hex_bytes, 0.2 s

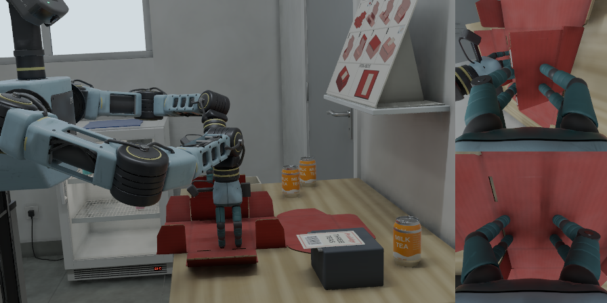R -15 415 1176, 1 100 -1, -2 1 100, 64, tips 19 -40 131, 19 41 131, -19 41 131, -19 -40 131. L -41 316 1307, 1 83 -56, -2 56 83, 31, tips 19 21 130, 19 -27 131, -19 -26 132, -19 21 130. Base. Camera 433, -1 18 98, 100 5 0

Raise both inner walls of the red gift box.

8008008008008008006998008008008008008008008008008008008007FB7EB83E800800800FFF7FF77A7D58008D07A58008D17A680073A7AF800800800
